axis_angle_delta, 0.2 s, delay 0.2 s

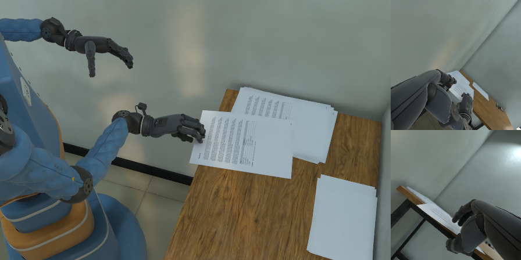R 517 -125 4, 60 -44 -67, 54 -39 74, 41, tips 17 19 124, 26 75 125, 6 77 124, -15 76 121. L 361 102 179, 4 -96 -29, -100 -6 5, 96, tips 17 13 122, 29 -106 124, 6 -107 125, -18 -107 121. Camera 207 -793 1016, 25 54 -80, 89 -46 -3

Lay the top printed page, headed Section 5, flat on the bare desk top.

right position: 1.8 -1.6 0.0; rotation: -0.51 -0.86 -0.04 12.3; gripper: 3.4; thumb: 0.0 0.4 0.0; index: 0.0 -0.6 0.0; middle: 0.0 -0.6 0.1; ring: 0.0 -0.7 0.0
left position: 0.0 0.0 0.0; rotation: 0.53 -0.80 -0.29 0.1
